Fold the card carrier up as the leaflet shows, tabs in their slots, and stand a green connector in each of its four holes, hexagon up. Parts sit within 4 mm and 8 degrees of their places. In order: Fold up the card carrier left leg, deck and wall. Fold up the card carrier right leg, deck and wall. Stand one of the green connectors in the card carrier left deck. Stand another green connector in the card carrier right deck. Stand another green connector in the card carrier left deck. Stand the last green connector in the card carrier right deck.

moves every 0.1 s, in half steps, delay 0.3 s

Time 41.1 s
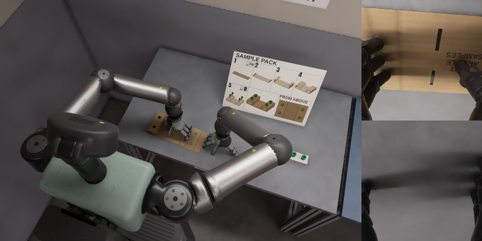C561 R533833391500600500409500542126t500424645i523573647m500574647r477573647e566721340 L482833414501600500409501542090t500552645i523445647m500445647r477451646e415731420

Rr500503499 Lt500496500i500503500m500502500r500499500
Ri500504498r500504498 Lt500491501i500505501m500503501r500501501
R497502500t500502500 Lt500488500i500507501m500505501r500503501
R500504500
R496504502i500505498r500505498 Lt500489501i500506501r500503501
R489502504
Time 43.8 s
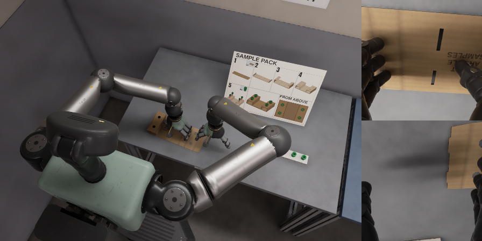C561 R526818395500600500409500541126t500424645i523574647m500573646r477574647e565713342 L482833414504600499409504541089t500553644i523446647m500446646r477450646e412731421

R514536491t500502500m500498500 L502510494489502479500t500498502i500501500m500501500r500500501
R510538497t500509503i500495502m500495502r500495502 L505512494492502484500t500500502i500497500m500497500r500496500
R504536498t500499499i500500499m500499500r500500499 L506514492t500502502i500494500m500494500r500494500
R497528500t500502500i500499500m500498500r500499500 Lt500505502i500490500m500490500r500491500
R490518503t500507502i500497501m500496501r500497501 L501516496t500504502i500491500m500491500r500491500
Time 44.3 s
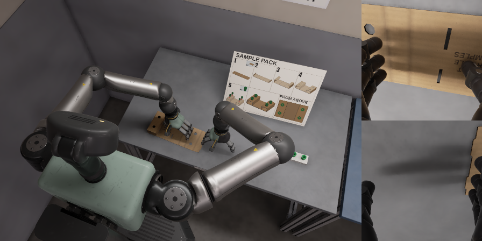C561 R532826392500600500409500541124t500429646i523571647m500570647r477571647e567717339 L484830414516598493410518541099t500562644i523445647m500445646r477445647e404733424

R485506506t500498499i500501499m500501499r500501499 Lt500503502
R484498508m500503499 Lt500500502
R488498506i500502499r500502499
Lt500498501
Rt500498499
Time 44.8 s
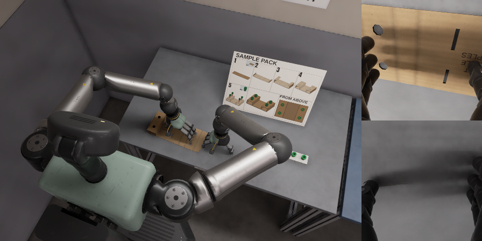C561 R531832392500600500409500541116t500433647i523568648m500567648r477568648e566720341 L486830413517598493411518541117t500570645i523435647m500435647r477434647e405733424

hold
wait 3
R498498503
Lt500498500
hold
hold
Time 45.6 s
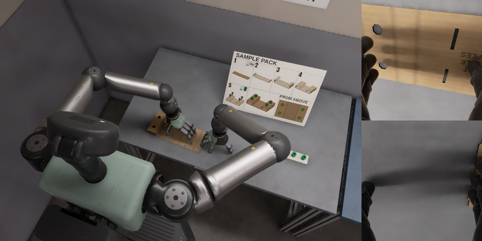C561 R530831393500600500409500541123t500429645i523570647m500570647r477570647e565720342 L486830413517598493410518541117t500569645i523434647m500434647r477434647e405732424

R509498494500502500500t500496500i500503500m500504500r500503500 L490520500t500496501i500503500m500503500r500503500
R520500487i500504500r500504500 L486522502t500495501i500502500m500502500r500502500
R520504487r500503500 L485524503498500496500t500487503i500506501m500506501r500506501
R513508493e502498497 L485528503499500502500t500483503i500508502m500508502r500508502e487518500
R504510498 L486530502502502507500t500477503i500512502m500512502r500512502e516506495
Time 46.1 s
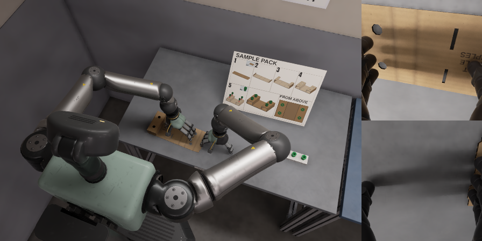C561 R532831392500600500409500542126t500426645i523572647m500572646r477572647e566720340 L485830413517598493410518541114t500568644i523436647m500436647r477435647e404732424

R499510502 L489532502504502511500t500479502i500510501m500510501r500510501
R495508504 L493530500504502511500t500480501i500508500m500509500r500509500
R492504504 L494528498503502510500t500480500i500508500m500508500r500508500
R489504504 L497524498500502503500t500479498i500509499m500509499r500509499
R488504506 Lt500481496i500510499m500510499r500510499
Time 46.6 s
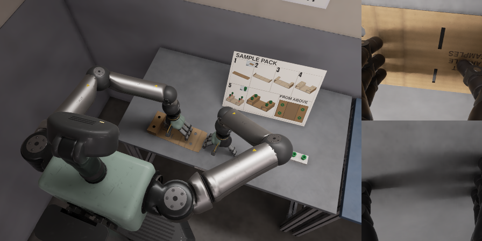C561 R534833391500600500409500542126t500423645i523574647m500574646r477574647e566720340 L482832415502600500409501541085t500551646i523449648m500449648r477448648e414730420

R486504505 Li500511499m500510499r500510499
R486504505t500503501 Lt500492498i500508499m500507499r500507499
R488504503i500502499m500501500r500502499 Lt500502500i500503500m500502500r500502500
R489504504498500499500t500504501 Lt500508501i500501500m500499500r500499500
R490504503i500505498r500505498 Lt500511501i500499500m500498500r500497500
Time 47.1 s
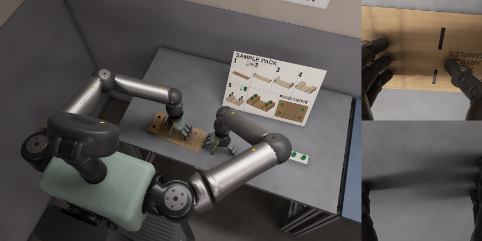C561 R533833392500600500409500542126t500422644i523572648m500574647r477572647e566720341 L483833414502600500409501542062t500535644i523454647m500455647r477455647e415731420

Lt500513501i500497500m500496500r500496500
Rt500502501i500507497r500507497 Lt500514501
Lt500514502i500497501m500496501r500496501
Ri500508496r500508497 Lt500513502i500497501m500496501r500496501
R489504504t500502501i500509496m500502499r500509497 L490524500t500512501r500496500
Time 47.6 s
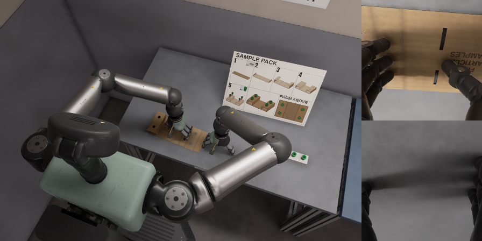C561 R532833392500600500409500542126t500425645i523570648m500573647r477570648e566720341 L483833414502600500409501542064t500536644i523454646m500455646r477455646e415731420

L490526500t500511501i500497500m500496500r500496500
R488504506t500501501i500510496r500510496 L490528500
Ri500511496r500511496 Lt500511500r500497500
Rr500511495
R488500506i500512496m500503499r500512495
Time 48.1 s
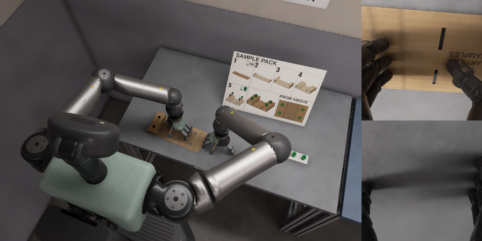C561 R532833392500600500409500542126t500425645i523570647m500573647r477570648e566720341 L483833414501600500409501542069t500541645i523453646m500454646r477452647e415731420

R488494506i500513495r500513494
R487486507 Lt500510501
R484478508t500499500i500514494r500513494
R484474508t500499499r500513494
R484472508t500499499i500514493m500501499r500513494
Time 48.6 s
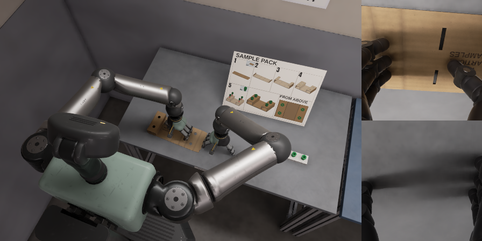C561 R532832392500600500409501542126t500426646i523571648m500574647r477571648e565720342 L483833414501600500409501542070t500543644i523453646m500454646r477452646e415731420

R481470508m500499500
R485472506i500501499r500501500
R488474506i500492504m500499501r500492504
R486476505i500490505r500491505
R482476507r500493503
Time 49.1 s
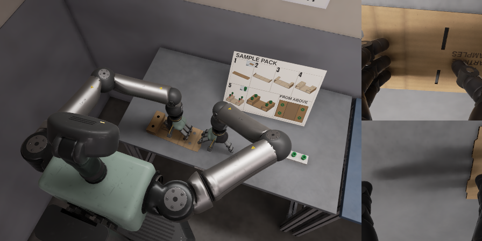C561 R529825394500600500409500542126t500425645i523584642m500575646r477584642e565716342 L482833415501600500409501541077t500548645i523453646m500453646r477451646e415731420

R481478508m500499500r500496501
R484482508
R503490500i500499500
R522500491t500502500i500498500m500499500r500499500
R528514486i500499500e512500481
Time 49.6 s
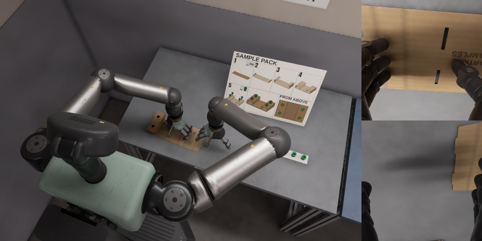C561 R525819395500600500409500542126t500424645i523575647m500574647r477574647e564714344 L482833415501600501409501541077t500548645i523453646m500453646r477451646e415731420

R527524488t500508503i500496501m500496501r500496501
R523532490t500501500i500499500m500499500r500499500
R517538491t500502500r500499500
R512536494t500509502i500496501m500496501r500495501
R507532498t500499499i500500499m500500499r500499499
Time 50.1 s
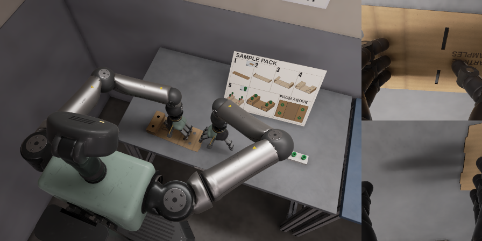C561 R531822393500600500409500542125t500428646i523572647m500572647r477572647e566715340 L482833415501600501409501541077t500548645i523453646m500453646r477452646e415731420

R503520500t500501500i500499500m500499500r500499500
Rt500506501i500497501m500496501r500497501
Rt500497499i500500499m500500499r500501500
hold
R499502502t500493498i500503499m500504499r500504499
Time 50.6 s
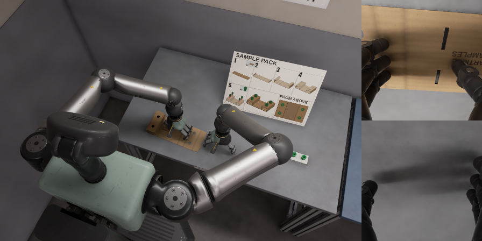C561 R533830392500600500409500542121t500431646i523570647m500570647r477569647e567719339 L482833415501600500409501542077t500548645i523453646m500453646r477452646e415731420

R500510503500498500500t500493499i500505500m500506500r500505500
R499518504r500504499
R496518505m500502500
R493514502r500501500
R490508503
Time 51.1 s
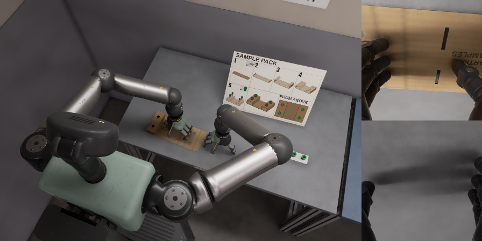C561 R533831392500600500409500541126t500426645i523573647m500573646r477573647e566720340 L482833415501600501409501542077t500548645i523453646m500453646r477452646e415731420

R488504506
R485504506
R486504505t500503501i500501499
R486504505i500502499
Rt500503501i500504498r500504498
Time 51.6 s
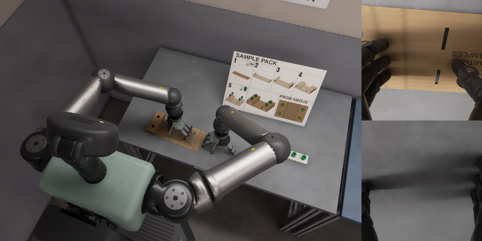C561 R532833393500600500409500541126t500422644i523573647m500573647r477573647e565721342 L483833415501600501409501542077t500548645i523453646m500453646r477452646e415731420

R489506504r500506498
R489506504498498499500i500507498r500507497
Ri500508497m500502500r500508497
Rt500502501r500509496
Ri500509496r500510496
Ri500510496m500503499
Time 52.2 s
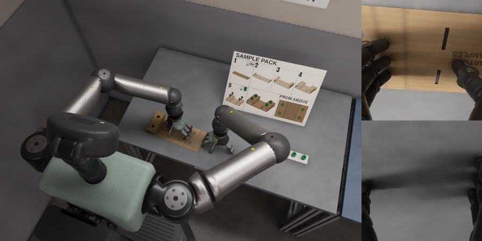C561 R531833393499600501409499541126t500424645i523570648m500573647r477570648e565721342 L483833415501600501409501541077t500548645i523453646m500453646r477452646e415731420

R489504504t500502501i500511496r500511496
R488500503498500499500m500503498r500512495
R488494503t500502501i500512495m500503498r500512495
R486486505r500512494
R484478505t500500499i500513494r500513494
R482472507t500499499m500503499e499480504
R482470507t500498499i500515493r500515494
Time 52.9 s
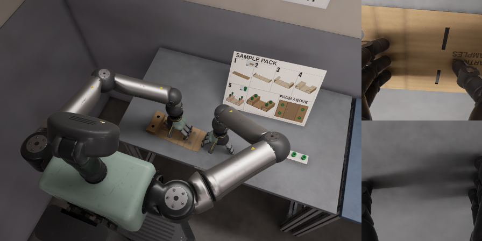C561 R531832393501600500409501542126t500426646i523570648m500573647r477570648e565721342 L483833415501600500409501542077t500548645i523453646m500453646r477452646e415731420

R478472509
R474472511i500515493m500503499r500515493
R473472512i500516493m500501500r500516493
R472474511i500517492m500499500r500517492
R470478513i500517492m500498501r500518492
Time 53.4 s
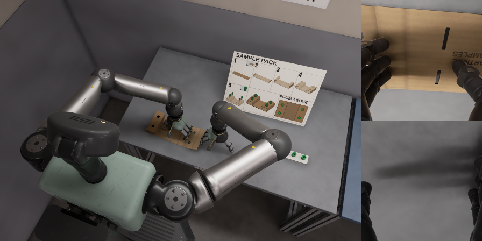C561 R529825394501600500409501542126t500424645i523570648m500576646r477570648e565716343 L483833415501600501409501542077t500549645i523454646m500454646r477452646e415730420

R467482513i500517492m500498501r500517492
R470488513r500517491
R478498509r500515492
R486506505r500509495
Ri500501499r500499500
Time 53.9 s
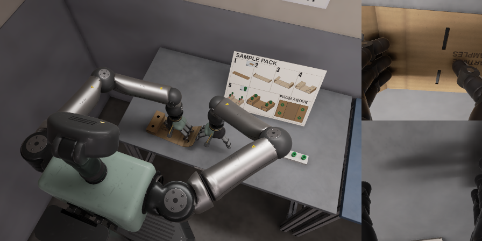C561 R524817396498600501409498541126t500424645i523583643m500575647r477582643e564713343 L483833415501600501409501542077t500549645i523454646m500454646r477452646e415731420

Ri500496502r500495502
Ri500493504r500492504
R506506495i500491505r500491505
R520510490t500502500i500487506m500498500r500490504
R525518487t500502501m500499500r500493503
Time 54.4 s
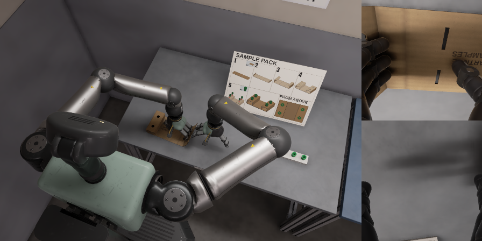C561 R524817396497600501409497541126t500424645i523587640m500574647r477583642e564713343 L482833415501600501409501542077t500548645i523453646m500453646r477452646e415731420

R524522488t500507503i500491503m500496501r500493502
R524528488t500517505i500489504m500492502r500490503
R523534490t500500499i500498500m500500499r500498500e506510492
R516536492t500498499i500499500m500501500e500514500
R510530497t500504501i500496501m500498501r500497501e502514501
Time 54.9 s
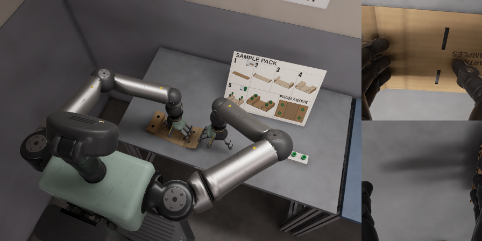C561 R530822393500600500409500541123t500430647i523571647m500570648r477570647e566716340 L482833415501600501409501542077t500548645i523453646m500453646r477452646e415730420

R503524500t500497498i500501499m500500499r500501499e500512503
R497514500t500502500i500499500m500499500r500499500e499508504
R497506500t500507502i500496501m500496501r500496501e500504503
R499500502t500498499i500501500m500501500r500501500
Rt500496498i500502499m500501499r500502499
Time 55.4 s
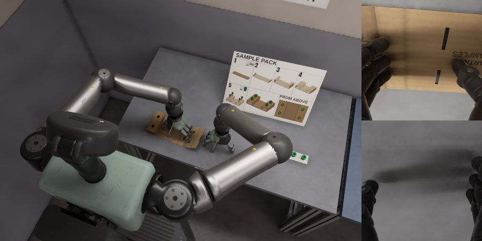C561 R532830392500600500409500541119t500432647i523569647m500569647r477568647e566719340 L482833415501600501409501542077t500548645i523453646m500453646r477452646e415731420

hold
L491524496
L491508496
L492492497499500502500
L493482500495500494500t500504500i500496500m500496500r500497500
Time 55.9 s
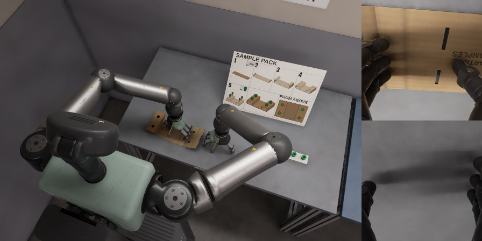C561 R532830392500600500409500541122t500429645i523570647m500569647r477570647e566719340 L482833415501600501409501542077t500548645i523453646m500453646r477452646e415730420

L493474502492500484500t500501500i500499500m500499500r500500501
L496476499491500478500t500503500i500497500m500497500r500497500
L501484496491500478500t500501500i500499500m500499500r500501500
L506490495492500484500t500504500i500496500m500496500r500497500
L509494494494500488500t500507500i500494500m500494500r500494500
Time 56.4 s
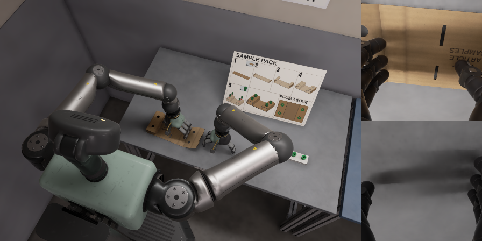C561 R533830392500600500409500541123t500428645i523570647m500570647r477570646e566719340 L482829415511599495410512541085t500552645i523449646m500449646r477449647e406730424

L506496495496500492500t500510500i500490500m500490500r500490500
Lt500512500i500489500m500489500r500488500
L496500499i500491500m500491500
Lt500507500
hold
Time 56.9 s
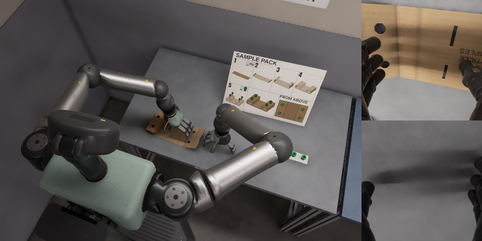C561 R533830392500600500409500541123t500428645i523570647m500570647r477570646e566719340 L484827414520597491411522540104t500561645i523439647m500439647r477440647e400731425

hold
hold
L497500500
hold
hold
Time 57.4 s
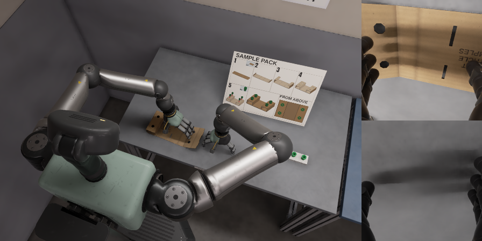C561 R533830392500600500409500541123t500428645i523570647m500570647r477570646e566719340 L484827414520597491411522540116t500568645i523434647m500434647r477435647e400731425

Lt500499500
hold
R496502499 L497504498
R491504498 L498512496
R487506497503502500500 L500520497
R484504501 L500524497
R485502503500500500500 L497526498
R487502507
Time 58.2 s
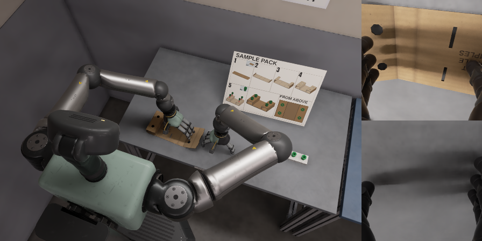C561 R531831392500600500409500542123t500428645i523570647m500570647r477570646e566719341 L484829414520598491411522540116t500568645i523434647m500434647r477435647e400732425

R490500507
R494498505
Lt500498501
R497498500
hold
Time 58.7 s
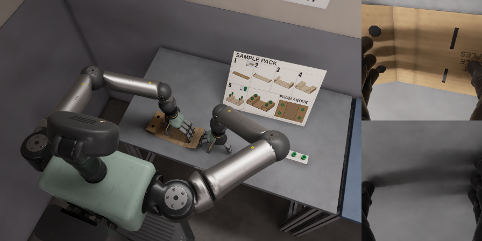C561 R529832393500600500409500542123t500428645i523570647m500570647r477570646e565720343 L484830414517598493410518540116t500568644i523434647m500434647r477435647e404732424

R496494502 L496520499496502492500
R495486504 L497522498496502495500
R494482505 L498524499498500499500t500498501
R492484504 L498524499498500499500
R490488503 L497524498500502500500
R488490506 L496524499500502500500t500497502r500499500
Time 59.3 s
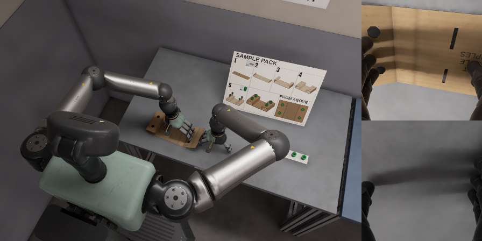C561 R528829394500600501409500542123t500428645i523570647m500570647r477570647e565719343 L484831414513599494410515541116t500568644i523434647m500434647r477435647e407732423

R487494507 L497524498500502503500
R484498508i500504499r500504499 L497526498501502506500t500496502
R483502509i500505498r500506498 L498528499503502510500r500501500
R484504508i500506498m500502499r500507498 L498528499505502514500
R485502506i500507498m500503499 L498526499505502514500t500495502m500502501
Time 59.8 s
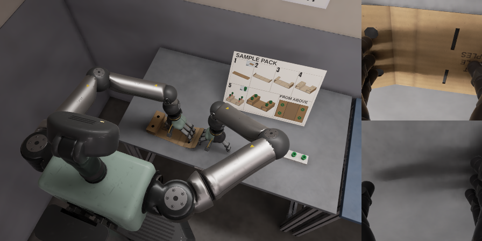C561 R527828394501600500409500542122t500428645i523566648m500568647r477566648e564719344 L485832414509600497409509541118t500569645i523433646m500433646r477433646e412732421

R487500507i500507498r500507498 L496522499504502511500t500494502i500502501m500503501r500503501
R485496506i500506498m500503499 Li500503501r500504501
R484494508i500505498 L493520500502500504500t500495501m500504501
R483494509r500505498 L493518500498500496500t500495501
R483494509 L489512502492500484500i500504502m500505502r500505502
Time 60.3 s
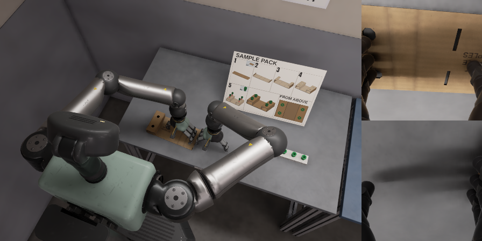C561 R524829396500600500409500542123t500428645i523570647m500570647r477570647e563719346 L486833413500600500409500541119t500568645i523432646m500432646r477432646e419732418

R481498508i500505498 L486506502488500473500t500493501
R478504509m500502500e487498517 L483504502484500468500i500501500m500501500r500501500e407518532
R478508509e484498518 L484506501484500468500i500499500m500499500r500499500e412520526
R481510508i500505498e491506516 L487508500486500472500t500493502i500498499m500498499r500498499
R482512507 L491514498489500479500r500497499
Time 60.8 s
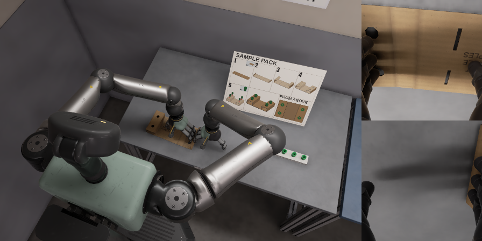C561 R521828397500600501409500542124t500428645i523570647m500570647r477570647e561719349 L485831414512599495410513541115t500569644i523436648m500436647r477436647e407732423

R485514506 L495518496
R489518504498500499500m500504498 Lr500499500
R492518504i500499500m500505498 Lt500497502
R493514502r500501499 Lt500498502
R493508502i500498500m500505498 Lt500499502i500497499
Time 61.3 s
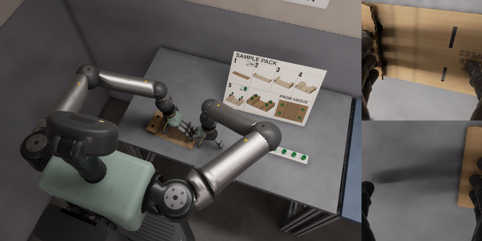C561 R518830399500600501409499542122t500428645i523573645m500568648r477573646e559720351 L483829415521597491411523540113t500565645i523436647m500434647r477435647e399732425

Ri500499501r500500499 Lt500499502r500497499
Ri500499501r500501500 Lt500499502i500497499r500496499
Rr500501500 Li500497499
R494506501r500500501 L496504495495502494500t500500501i500497499m500499500
R495506496 L496472492499502502500r500495499
